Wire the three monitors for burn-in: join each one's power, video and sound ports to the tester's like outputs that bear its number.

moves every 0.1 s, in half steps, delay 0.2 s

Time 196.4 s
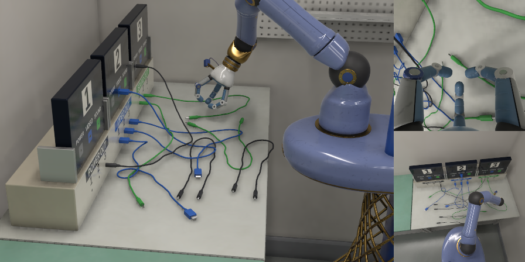C526 R511704728448585486582553521026t500478633i518510632m482510633e547596677

R463530491500498500500t500503499i496497498m504498498
R461536491t500500501i502501502m497502502
R469538493
R483534496
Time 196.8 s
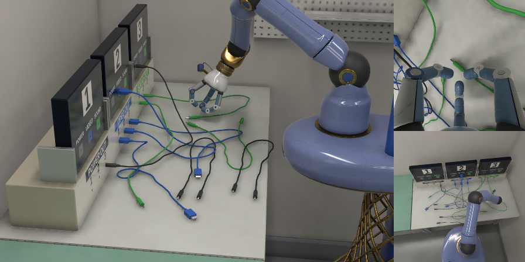C526 R505709727449585486582553522019t500480631i514508631m486508631e544599677

R491526498
R496518499
R498512499
Ri501502501
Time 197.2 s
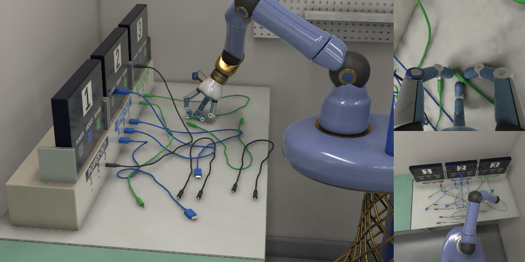C526 R501715726449585486582553522022t500480632i516509632m483509632e541604678

hold
Ri502504501m500503502
R498510499500500502500t500503500i499501501m501501501
Rt500505500i497500501m503500501
Rm503500501
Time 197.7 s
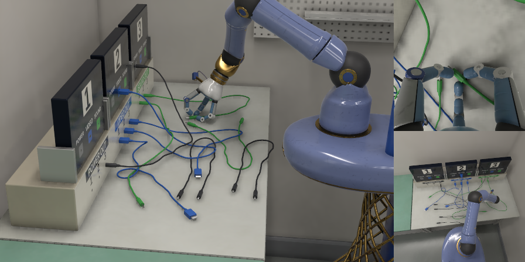C526 R501716726449585486582553522022t500480632i516508631m483508631e541605678

Rt500504500i496500501m504500501
Rt500499500i496500501m504500501
Ri495499501m504500501
R498508499m504500501
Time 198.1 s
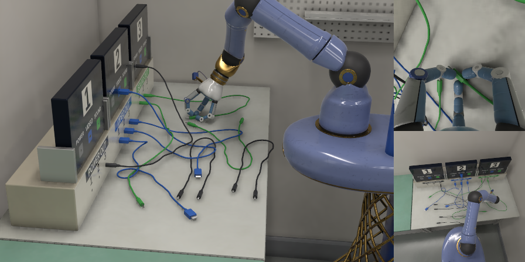C526 R501716726449585486582553522015t500485632i514506632m486506632e541605678

R498502499t500503499i496500497m504500498
R498496499
R500486498t500505498i495499496m505500496e500494492
R502474500i494498497m506498497
